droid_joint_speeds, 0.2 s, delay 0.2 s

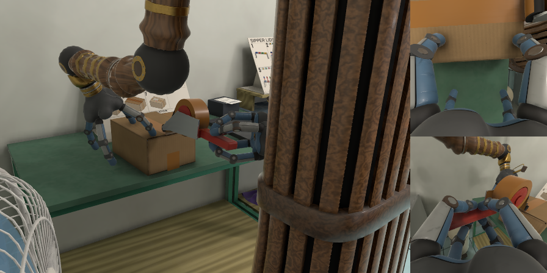R joints 0 -42 -5 90 117 -63 -10, 247 34 982, 55 83 5, 65 -40 -65, 18, tips 0 -17 175, 13 -2 174, -14 20 175, -26 5 176. L joints 15 4 -12 87 27 -94 39, 561 150 905, -3 -44 -90, -75 -59 31, 190, tips 0 105 179, 105 1 179, 0 -105 179, -105 0 179. Torso joints 658. Base. Camera -439 622 1296, 73 -59 -33, -63 -78 1

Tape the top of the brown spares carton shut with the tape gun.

[0.13, 0.19, -0.02, -0.48, 0.10, -0.35, -0.64, 0.99, -0.005, 0.000, 0.000, 0.000, 0.000, 0.000, 0.006, 0.000, 0.000, 0.000, 0.000, 0.000, 0.00, 0.00, 0.00, 0.00, 0.00, 0.00, 0.00, 0.10, 0.000, -0.007, 0.003, 0.000, 0.000, 0.000, 0.000, 0.000, 0.000, 0.000, 0.000, 0.000, 0.000, 0.000, 0.000, 0.00]
